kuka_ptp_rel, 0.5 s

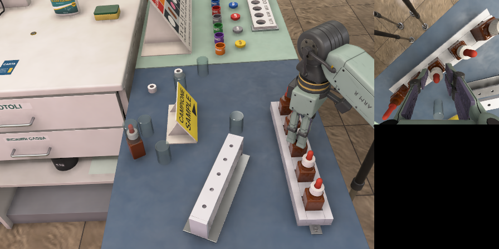R joints -88 96 54 140 57 107 161, 468 80 97, 0 0 -100, 65 76 0, 38. Torso joints 620. Base. Camera 697 639 715, 5 -70 -71, -100 1 -8

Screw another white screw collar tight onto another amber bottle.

PTP_REL {A1 -4.83, A2 7.29, A3 1.61, A4 -0.49, A5 -2.64, A6 -6.67, A7 -22.57}
SET_torso({t1 -3.1})
